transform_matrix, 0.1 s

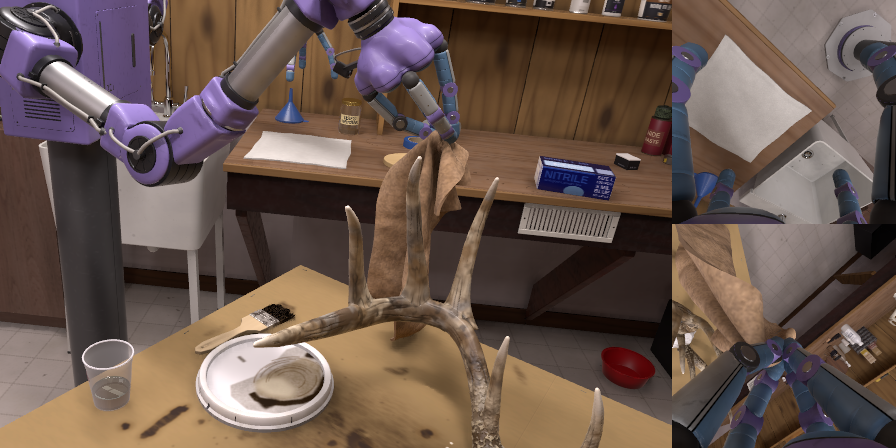R 792 -427 372, 63 14 -76, 76 8 64, 0, tips 0 -10 182, 8 0 183, -1 9 183, -13 5 180. L 444 406 297, 0 0 -100, 0 -100 0, 195, tips 0 110 179, 110 0 179, 0 -110 179, -110 0 179. Camera 698 -1289 583, -5 91 -41, 99 10 9
right matrix: -0.149 0.762 0.630 0.792 0.987 0.081 0.136 -0.427 0.053 0.642 -0.765 0.372; gripper: 0.000; thumb: 0.000 -0.010 0.182; index: 0.008 0.000 0.183; middle: -0.001 0.009 0.183; ring: -0.013 0.005 0.180
left matrix: 1.000 0.000 0.000 0.444 0.000 -1.000 0.002 0.406 0.000 -0.002 -1.000 0.297; gripper: 0.195; thumb: 0.000 0.110 0.179; index: 0.110 0.000 0.179; middle: 0.000 -0.110 0.179; ring: -0.110 0.000 0.179

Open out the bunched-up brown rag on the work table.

right matrix: -0.175 0.735 0.655 0.805 0.984 0.140 0.106 -0.440 -0.014 0.663 -0.748 0.411; thumb: 0.000 0.024 0.157; index: -0.040 0.000 0.147; middle: 0.000 -0.037 0.147; ring: 0.030 0.000 0.147
left matrix: 1.000 -0.001 0.000 0.444 -0.001 -1.000 0.000 0.406 0.000 0.000 -1.000 0.297
